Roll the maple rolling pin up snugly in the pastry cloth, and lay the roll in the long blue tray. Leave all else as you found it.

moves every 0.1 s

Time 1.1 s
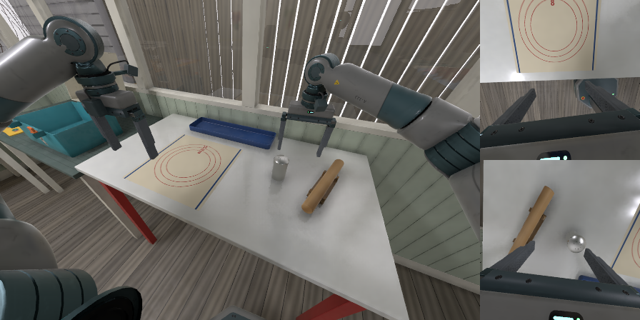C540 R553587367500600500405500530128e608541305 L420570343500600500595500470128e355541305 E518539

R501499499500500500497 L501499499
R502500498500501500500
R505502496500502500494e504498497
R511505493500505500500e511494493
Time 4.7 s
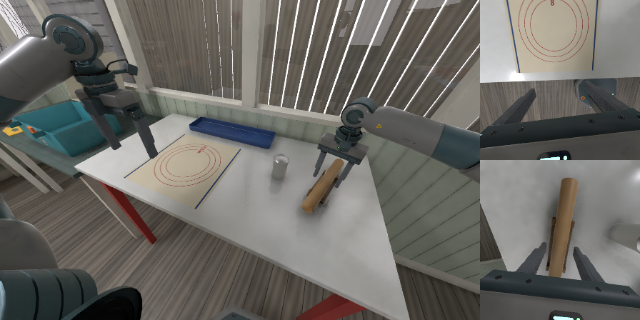C540 R581612353500600500426500567070e634551287 L420569343500600500595500470128e355540306 E518539

R501521499
R501515499
R502508499
hold
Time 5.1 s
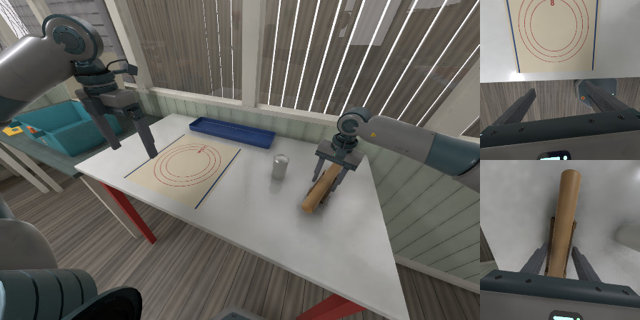C540 R581617353500600500426500567062e634554287 L420569343500600500595500470128e355540306 E518539

hold
R501500499501500500488
hold
hold
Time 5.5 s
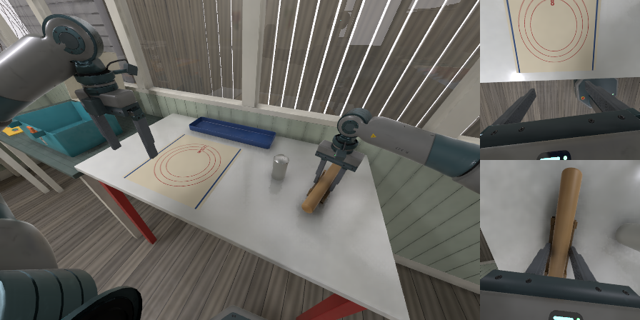C540 R582618353500600500426500567050e635554286 L420569343500600500595500470128e355540306 E518539

hold
hold
R500499499500500500486
hold
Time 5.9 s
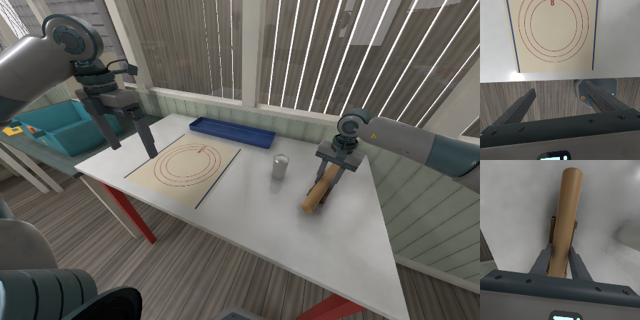C540 R581618353501600500426500567041e635554286 L420569343500600500595500470128e355540306 E518539

hold
hold
R500499498500500501490
R500499498500500501490
R500499498500500501490
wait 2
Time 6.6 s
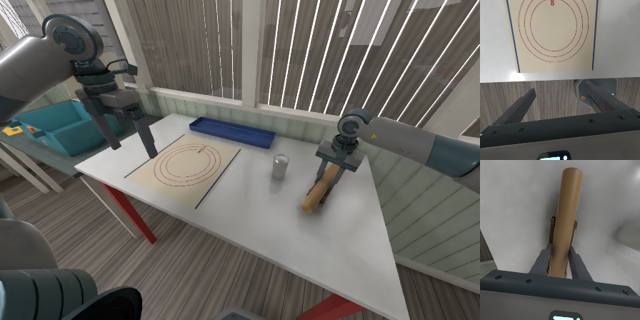C540 R581618353500600501426500567041e635554286 L420569343500600500595500470128e355540306 E518539

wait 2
R500495499
R501491499
R501483500
R502475500
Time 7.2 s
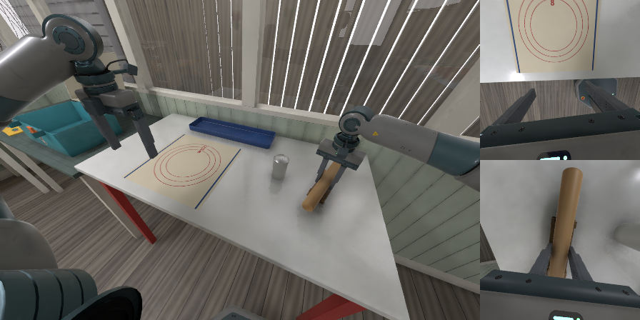C540 R581615353500600500426500567041e635553286 L420569343500600500595500470128e354540306 E518539

R502470500
R501467499
R499467496500502499500
R496466491500505499500
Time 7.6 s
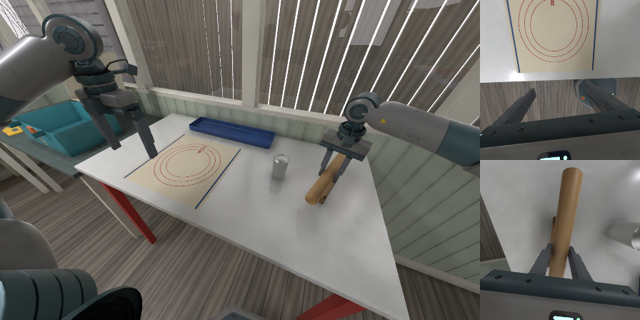C540 R582606353500600500427500568041e634548286 L420569343500600500595500470128e354540306 E518539

R491465485500509500500
R489465479500512500500
R487468478500514500500
R486475478500515500500
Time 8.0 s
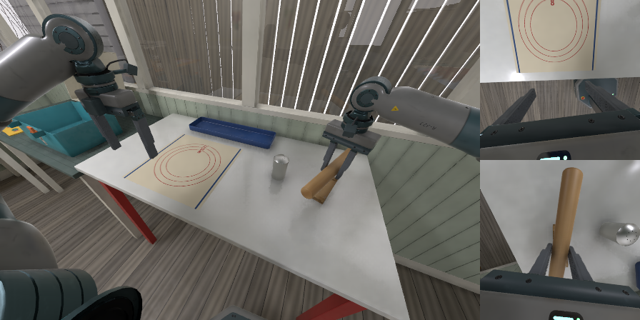C540 R578595347501600501436500577041e635543285 L420569343500600500595500470128e355540306 E518539

R485483480500515500500
R484491482500515501500e499492500
R482496483500515501500
R479497484500516501500
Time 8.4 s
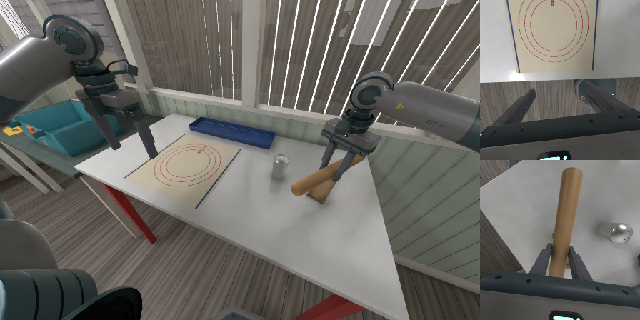C540 R573593342500600501451500587041e635540285 L420570343500600500595500470128e355541306 E518539

R475497484500517500500
R472497484500518500500
R470498484499519500500
R468499485500519501500
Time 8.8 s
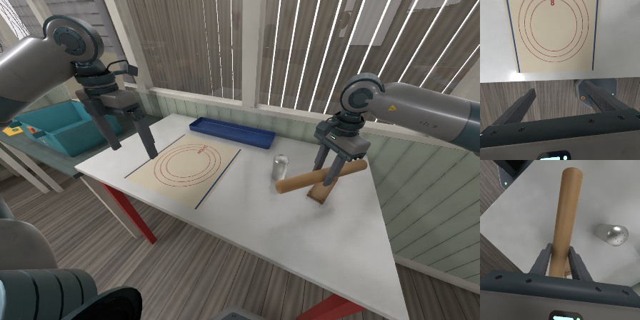C540 R564593337500600500470500595041e632538287 L420570343500600500595500470128e355541306 E518539

R467499485500519501500
R467499485500520500500
R467499485500520500500
R467499486500519500500
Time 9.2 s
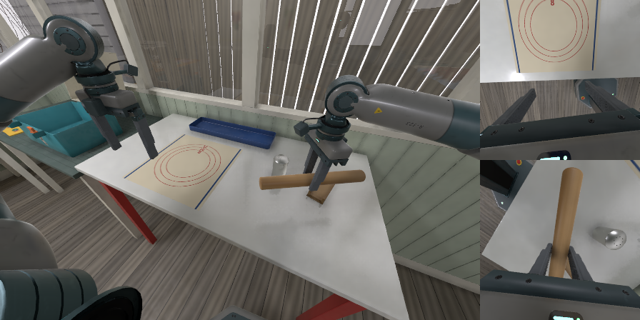C540 R553593333501600500492500600041e627537292 L420570343500600500595500470128e355541306 E518539

R468499486500518501500
R469499487500517501500
R470499487500517501500
R472499489500516500500
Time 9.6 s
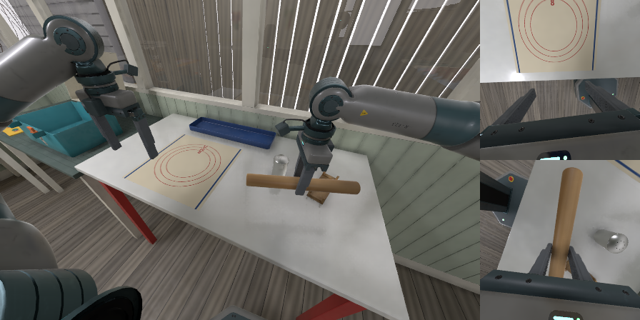C540 R543593329500600500511500599041e621535296 L420570343500600500595500470128e355540306 E518539

R474498491500514500500
R477498493500512500500e483493511
R480497494500510500500
R484497495500509501500
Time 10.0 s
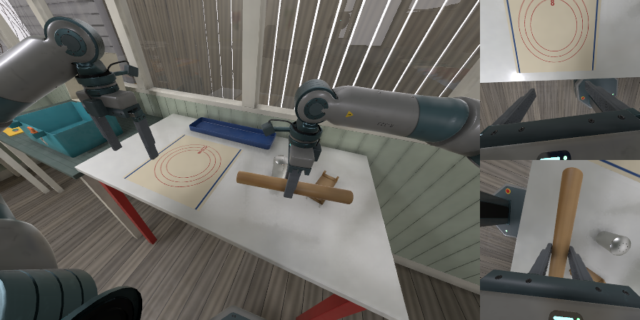C540 R535594327500600500525500597041e616534300 L420570343500600500595500470128e355541306 E518539

R488498496500506501500
R493498497500505501500
hold
R499498498
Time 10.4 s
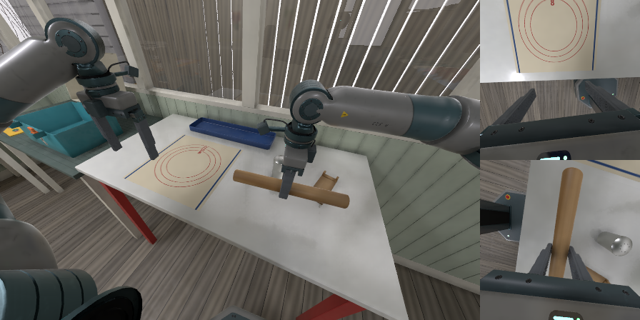C540 R533594326499600500530500595041e614533301 L420571343500600500595500470128e355541305 E518539

hold
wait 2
B500502500
B500507499
B501515498
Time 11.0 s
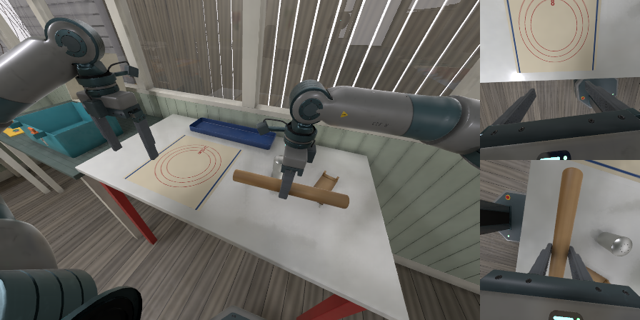C540 R532594326499600500530500595041e613533301 L420570343500600500595500470128e354541306 E518539

R499499499500500499500 B502524496
R498499500 B502533496
B502540495
B503546494
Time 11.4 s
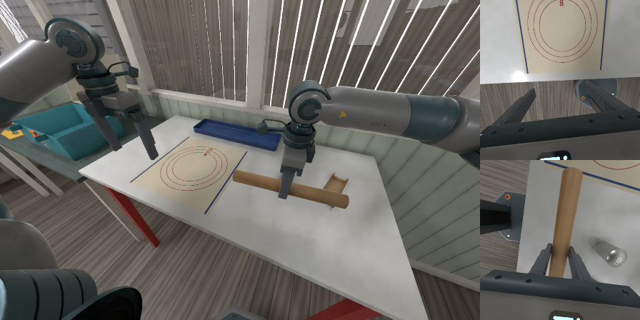C540 R532594326500600500530500595041e613533301 L420571343500600500595500470128e354541305 E518539

B503552492
B503558492
B504563491
B505567491
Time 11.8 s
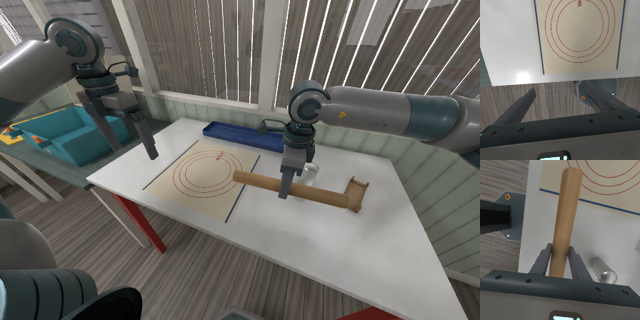C540 R532594327500600500530500595041e613533301 L420570343500600500595500470128e354541306 E518539

R500498499 B504569491
B504571491
B504571490
B505571490
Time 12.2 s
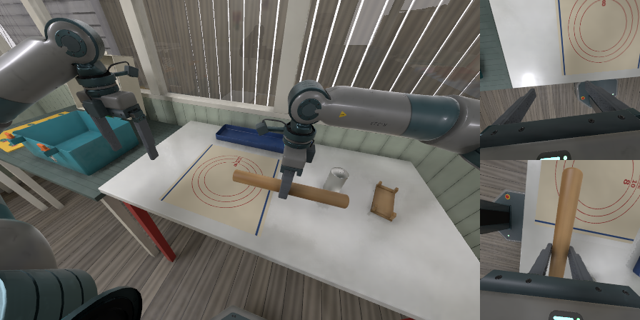C540 R532594326500600500530500595041e613533301 L420571343500600500595500470128e355541306 E518539

B504570490
B504568491
B504564491
B504559492
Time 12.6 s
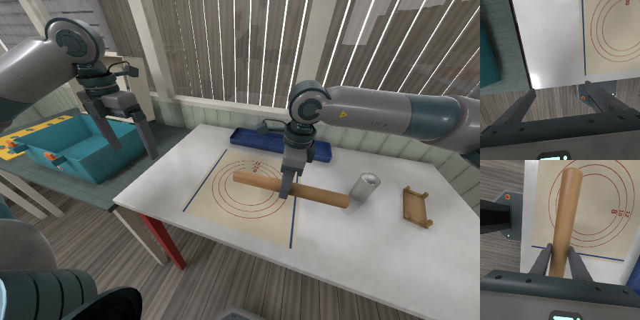C540 R533594326500600500530500595041e611533302 L421571343500600500595500470128e352541307 E518539

B503554492
B503548493
B503542494
B502535496
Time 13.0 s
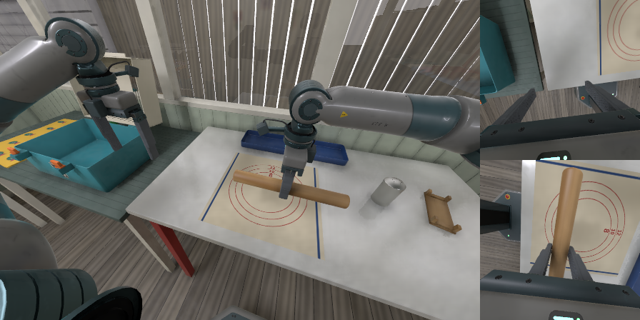C540 R533594326500600500530500595041e614533301 L421571343500600500595500470128e355541306 E518539

B501527497
B501518497
B501510498
hold
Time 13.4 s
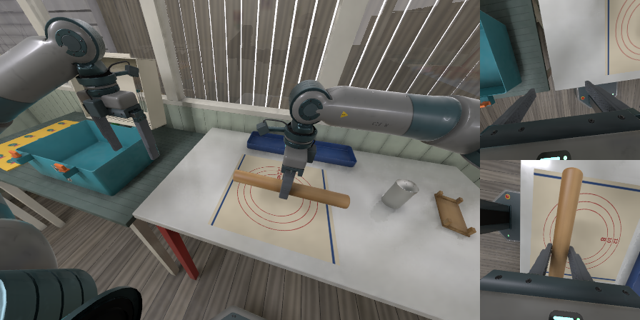C540 R533594326500600500530500595041e614533301 L421571343500600500595500470128e356541306 E518539

hold
hold
hold
hold
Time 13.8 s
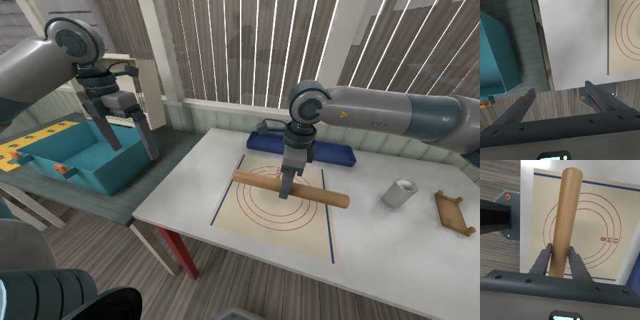C540 R533594326500600500530500595041e613533301 L420570343500600500595500470128e354541306 E518539

hold
hold
hold
E492504
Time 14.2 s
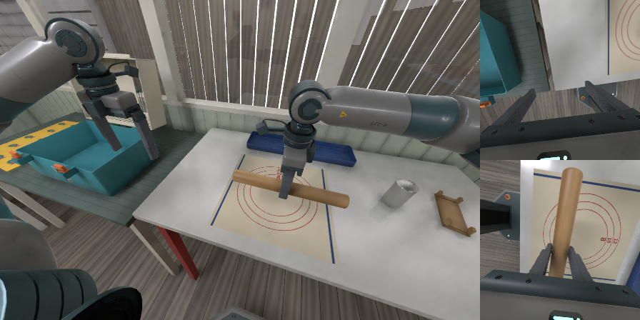C540 R533594326500600500530500595041e613533301 L420571343500600500595500470128e355541305 E518539

E470515
E444529
E429537
E437533
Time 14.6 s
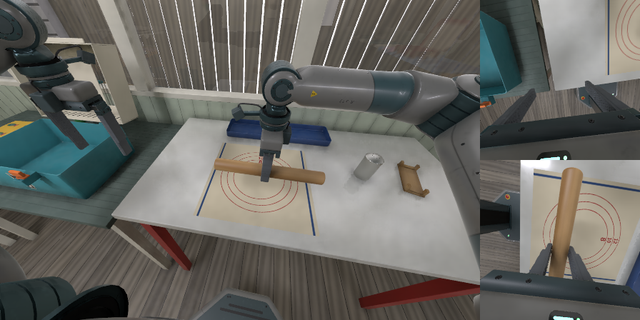C545 R515592332500600500513500599041e599531321 L401568329500600500599500486128e343539281 E508545

hold
hold
hold
hold
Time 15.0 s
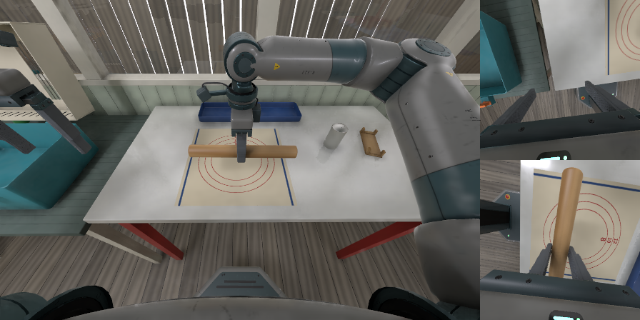C549 R500590334500600500500500600041e585529334 L388567316500600500600500500128e337537260 E500549

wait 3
L502499499500501500500
R501499499 L503500499500502500496
R500500499 L505502498500505500500
R500501499 L508503498500507500494
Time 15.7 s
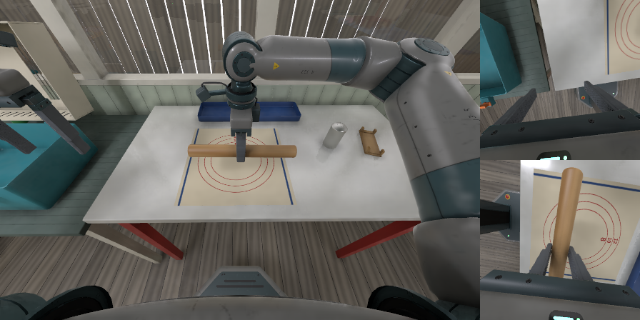C550 R500590334500600500500500600041e585529335 L389567315500600500600500498124e337537260 E500549

R500503499 L511505497500509500500
R500504499 L513506498500512500494
R500506499 L516508497500514500500
R499507499 L518510497500516500493
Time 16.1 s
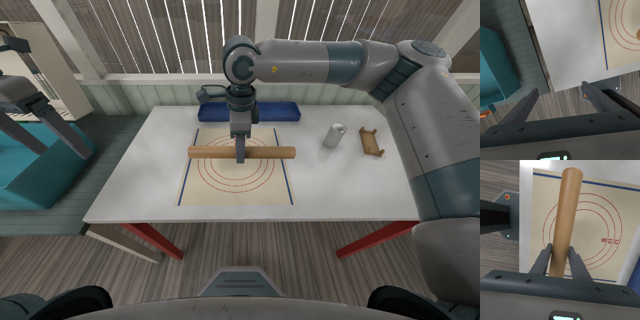C550 R500592334500600500500500600041e584530335 L392569315500600500599500486113e338537261 E500549

R498508499 L520512497500518500500
R498509499 L520513496500520500491
R498510499 L521514496501521500500
R499511500 L523514496501523500492
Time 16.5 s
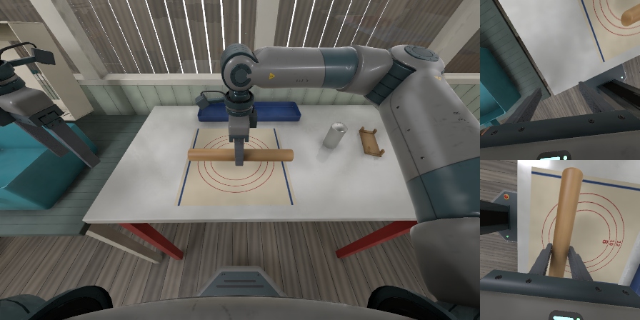C550 R499595334500600500500500600041e583532335 L398574314500600500594500466097e338538264 E500549

R498512500 L524515497500524500500
R498512500 L526515497500525500490
R498512499 L527515497500525500500
R498512498500499500500 L528516497500525500491
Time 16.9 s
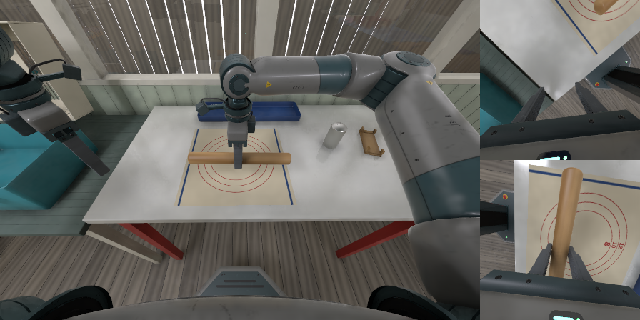C550 R498599334500600500500500600041e582535336 L405578314499600500583500445079e340539269 E500549

R498512498 L528516496500525499500e508501519
R497512498 L528517496500526499491
R497512499 L528516495500526499500
R498512498 L528516495500525500492
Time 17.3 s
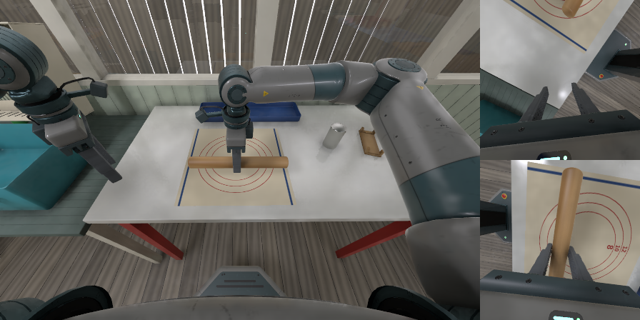C550 R497604334500600500499500600041e581538337 L415585313500600500561500421061e342539275 E500549

R498512499 L527516496500525500500
R498511499 L526516496500524500493
R498510499 L525516496500523500500
R497509499 L523515497500522500493
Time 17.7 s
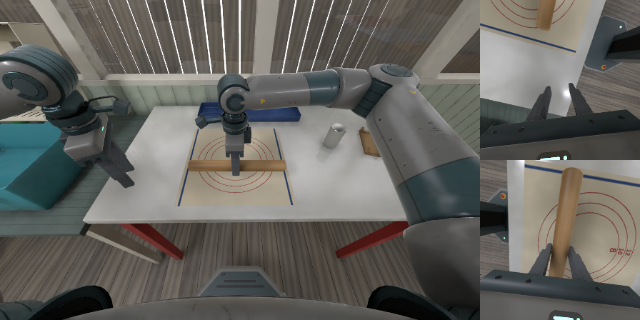C550 R496608334500600500499500600041e580541337 L422590312500600500541500409046e346541283 E500549

R498508499 L521514497500520500500e509504518
R498507499 L520513497500519499496
R499507499 L518511497500517499500
R499506499 L516510497501515500497
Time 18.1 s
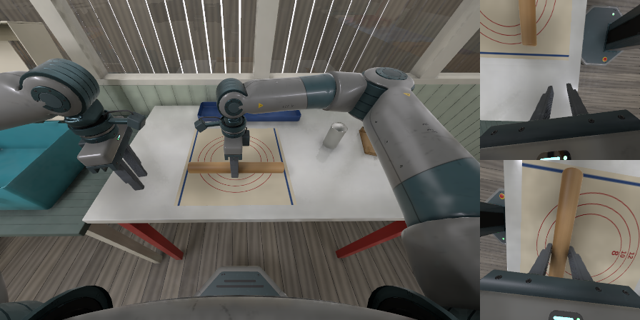C550 R495611334500600500499500600041e579543337 L428594311500600500519500402035e349542288 E500549

R500505499 L513508497500513500500
R501504500 L511507498500511500500
L508504499500508500500
R501501499 L506502499
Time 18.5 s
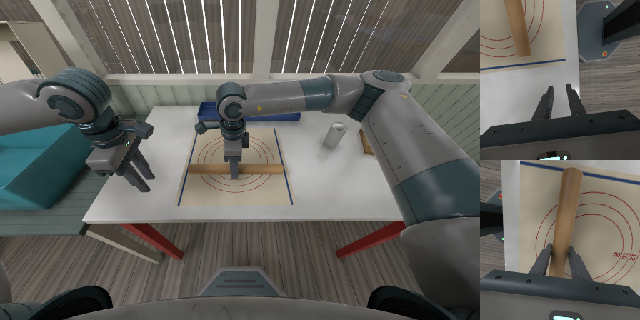C550 R495613334500600500499500600041e579544337 L433597311500600500504500400032e352543292 E500549

R501500499
L502500499500501500503
hold
L501499499500500500497
